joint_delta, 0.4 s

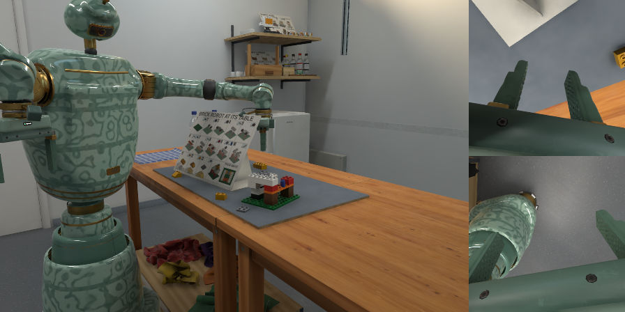R joints 14 137 -24 144 125 -50 46, 294 -373 205, 0 0 -100, 0 -100 0, 110. L joints 90 68 -83 86 -126 103 6, 515 463 139, 1 0 -100, -35 94 0, 45. Torso joints 256. Base. Camera 1052 -825 386, -45 87 -20, 89 46 -1

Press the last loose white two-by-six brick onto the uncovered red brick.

R500500500500499500501500 L449677517660534460595500 B500500500
